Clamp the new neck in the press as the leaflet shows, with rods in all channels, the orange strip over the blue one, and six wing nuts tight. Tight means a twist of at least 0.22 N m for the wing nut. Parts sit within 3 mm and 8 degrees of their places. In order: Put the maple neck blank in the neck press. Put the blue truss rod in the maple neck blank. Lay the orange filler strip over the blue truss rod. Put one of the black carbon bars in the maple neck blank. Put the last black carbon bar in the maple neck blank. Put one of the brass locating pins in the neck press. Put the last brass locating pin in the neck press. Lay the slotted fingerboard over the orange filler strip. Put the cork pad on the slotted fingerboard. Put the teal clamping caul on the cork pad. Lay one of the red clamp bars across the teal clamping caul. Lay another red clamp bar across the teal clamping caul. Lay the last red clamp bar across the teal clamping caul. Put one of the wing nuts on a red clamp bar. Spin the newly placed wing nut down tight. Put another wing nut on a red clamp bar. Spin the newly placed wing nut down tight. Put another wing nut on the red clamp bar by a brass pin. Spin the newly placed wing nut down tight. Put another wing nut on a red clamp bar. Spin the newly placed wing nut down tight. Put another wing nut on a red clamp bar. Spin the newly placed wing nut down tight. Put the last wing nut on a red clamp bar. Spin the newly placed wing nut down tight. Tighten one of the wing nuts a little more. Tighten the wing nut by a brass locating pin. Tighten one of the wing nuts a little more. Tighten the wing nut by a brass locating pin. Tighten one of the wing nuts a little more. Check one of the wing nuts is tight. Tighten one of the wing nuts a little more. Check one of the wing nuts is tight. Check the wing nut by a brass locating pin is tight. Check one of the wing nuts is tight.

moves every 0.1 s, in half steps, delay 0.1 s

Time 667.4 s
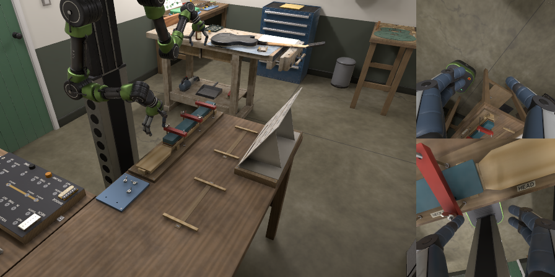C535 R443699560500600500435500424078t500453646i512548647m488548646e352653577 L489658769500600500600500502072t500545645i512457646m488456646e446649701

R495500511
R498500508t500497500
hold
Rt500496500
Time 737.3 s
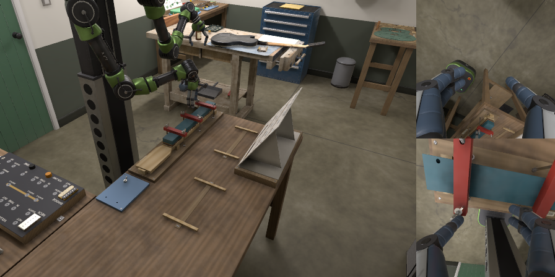C535 R486699631500600499477499403079t500452645i512549647m488548647e404654579 L489658769500600500600500502072t500545645i512457646m488456646e446649701

R515498506
R516496504
R516496500t500498500
R517496498
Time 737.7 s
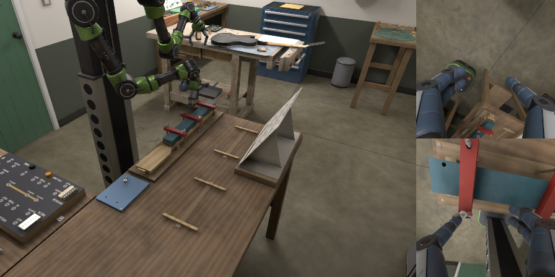C535 R488699633500600499477499403083t500448645i512549647m488548647e407653580 L489658769500600500600500502072t500545645i512457646m488456646e446649701

R517496496t500500499
R516496491t500501500
R513498489t500502500
R511498486t500503500
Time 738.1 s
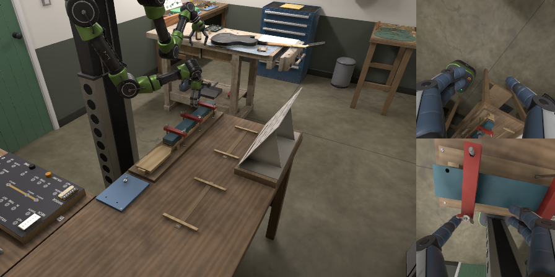C535 R491699633500600499477499403084t500447645i512549647m488548647e409652580 L489658769500600500600500502072t500545645i512457646m488456646e446649701

R510498484
R508498481t500504500
R506498481t500505500
R502498482
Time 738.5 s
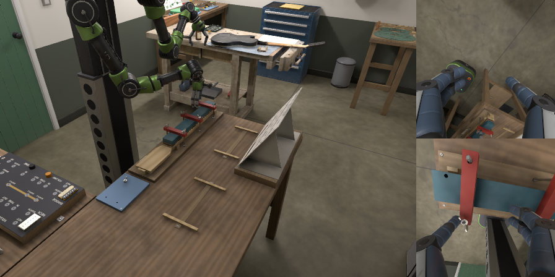C535 R492699631500600499477499403084t500447645i512549647m488548647e409652580 L489658769500600500600500502072t500545645i512457646m488456646e446649701

R498498481t500506501
R494498480t500507501
R492498482
R489500483t500507501
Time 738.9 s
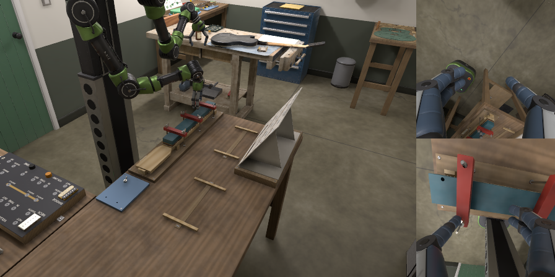C535 R493699629500600499477499403083t500448645i512549647m488548647e409652579 L489658769500600500600500502072t500545645i512457646m488456646e446649700

R487500487t500507500
R484500488
R481498492
R481498496
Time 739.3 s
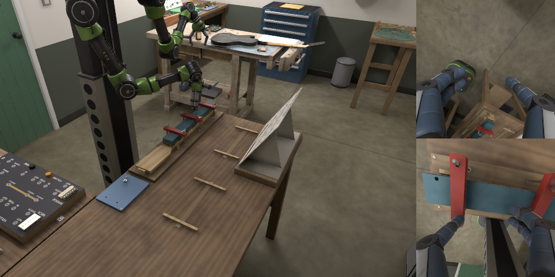C535 R491699626500600499477499403078t500453646i512549647m488548647e407653578 L489658769500600500600500502072t500545645i512457646m488456646e446649700

R482498498t500501500
R483500502t500499500
R483500504t500498500
R484500507t500497500
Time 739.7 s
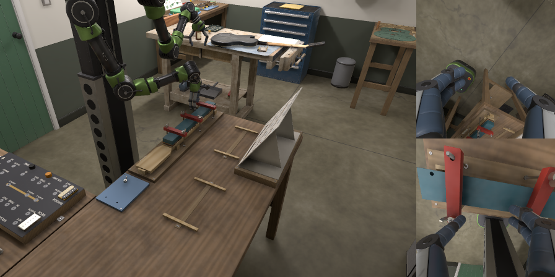C535 R489699626500600499476499403076t500455645i512549647m488548647e405654577 L489658769500600500600500502072t500545645i512457646m488456646e446649700

R486500509t500497500
R487498511t500497500
R489498512t500496500
R491498512
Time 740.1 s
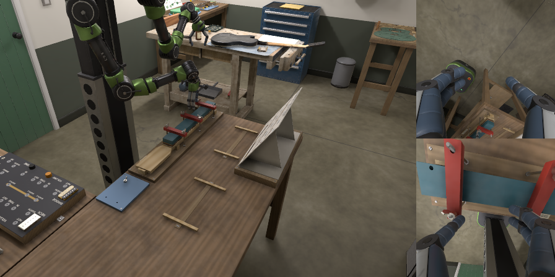C535 R487699627500600499477499403077t500454645i512549647m488548647e403654577 L489658769500600500600500502072t500545645i512457646m488456646e446649701

R493498515t500495500
R496500516t500495500
R498500516t500494500
R501500515
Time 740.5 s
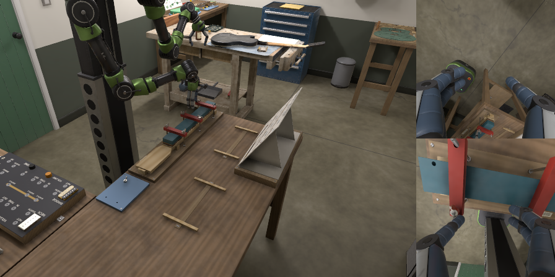C535 R486699629500600499476499403078t500453646i512549647m488548647e403654578 L489658769500600500600500502072t500545645i512457646m488456646e446649701

R503500515t500494500
R507500514t500492500
R509500514t500491499
R513500513t500488499
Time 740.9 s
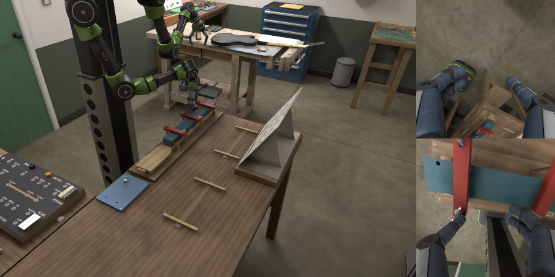C535 R487699631500600499477499403075t500456646i512549647m488548647e404654578 L489658768500600500600500502072t500545645i512457646m488456646e446649701

R516498510t500490499
R517498506
R516498500
R515498495t500498500
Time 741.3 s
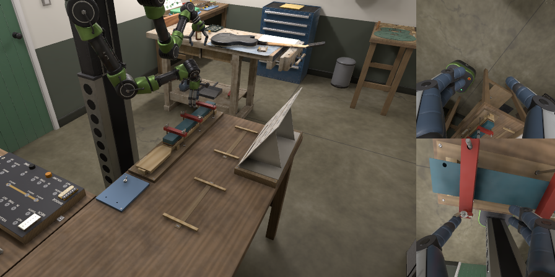C535 R489699633500600499477499403085t500446645i512549647m488548647e407653580 L489658769500600500600500502072t500545645i512457646m488456646e446649701

R514498493t500501500
R512498494t500502500
Rt500504500
Rt500504500
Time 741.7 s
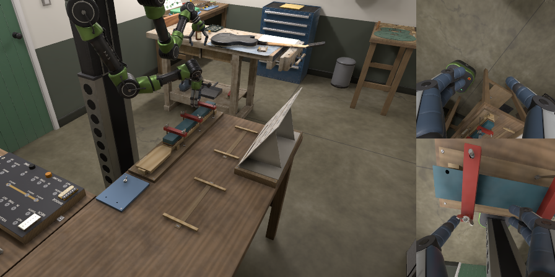C535 R491699633500600499477499403086t500445645i512549647m488548647e409652580 L489658769500600500600500502072t500545645i512457646m488456646e446649701

Rt500505500
Rt500505500
Rt500505500
Rt500505500
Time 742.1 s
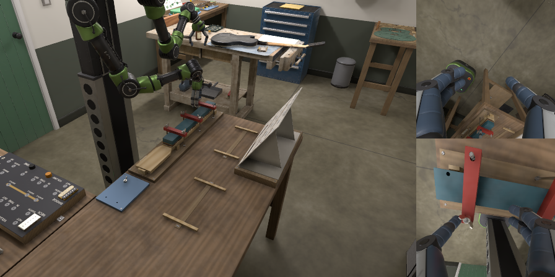C535 R492699633500600499477499403084t500448645i512549647m488548647e409652580 L489658769500600500600500502072t500545645i512457646m488456646e446649701

Rt500505501
Rt500505501
Rt500505501
Rt500505500
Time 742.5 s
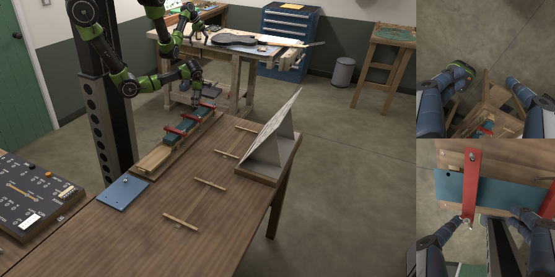C535 R492699633500600499477499403082t500449645i512549647m488548647e409652580 L489658769500600500600500502072t500545645i512457646m488456646e446649700

Rt500505500
Rt500505500
R499500494t500505500
R503500488
